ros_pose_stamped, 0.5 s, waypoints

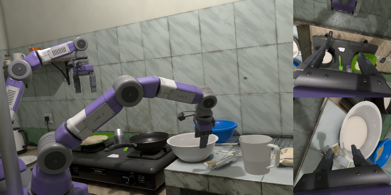R 506 -504 120, 39 32 -86, 67 55 50, 53. L 427 41 366, 0 0 -100, 0 100 0, 94. Camera -571 -963 459, 83 54 -12, 53 -84 -11
right_pose: {position: {x: 0.5056, y: -0.5044, z: 0.1198}, orientation: {x: 0.410, y: 0.874, z: 0.236, w: 0.110}}
right_gripper: {position: 0.0535}
left_pose: {position: {x: 0.4273, y: 0.0411, z: 0.3656}, orientation: {x: 0.000, y: 1.000, z: 0.000, w: 0.000}}
left_gripper: {position: 0.0940}

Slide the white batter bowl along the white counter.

right_pose: {position: {x: 0.5261, y: -0.4845, z: 0.0657}, orientation: {x: 0.409, y: 0.875, z: 0.235, w: 0.110}}
right_gripper: {position: 0.0363}
left_pose: {position: {x: 0.4276, y: 0.0409, z: 0.3655}, orientation: {x: 0.000, y: 1.000, z: 0.000, w: 0.000}}
